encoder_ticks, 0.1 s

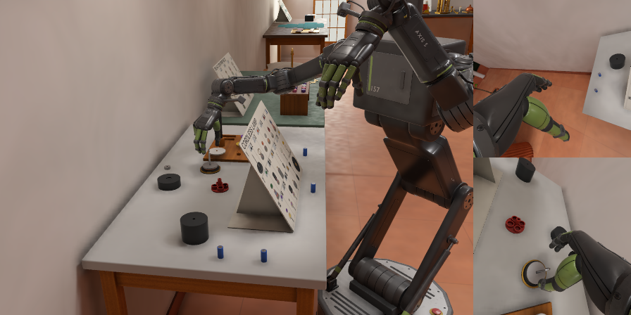R joints 18 62 -11 89 72 -61 -16, 496 -447 99, 2 0 -100, 95 31 1, 70, tips 15 4 125, 24 89 126, 6 90 126, -10 41 66, -21 39 59. L joints 87 30 -36 89 51 -115 33, 549 214 436, 0 0 -100, -100 0 0, 96, tips 15 12 123, 21 -106 124, 4 -106 125, -13 -107 122, -28 -104 102. Torso joints 423. Base. Camera 1270 868 708, -52 -76 -40, -82 57 -3
2253,2756,1921,3064,2871,1354,1871,70,15,4,125,24,89,126,6,90,126,-10,41,66,-21,39,59,3034,2386,1642,3059,2629,741,2426,96,15,12,123,21,-106,124,4,-106,125,-13,-107,122,-28,-104,102,423,0,0,2048

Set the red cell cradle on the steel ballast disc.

2323,2709,1873,3037,2885,1315,1796,70,15,4,125,24,89,126,6,90,125,-10,41,66,-21,39,59,3034,2386,1642,3059,2629,742,2426,96,15,12,123,21,-106,124,4,-106,125,-13,-107,122,-28,-104,102,423,0,0,2048
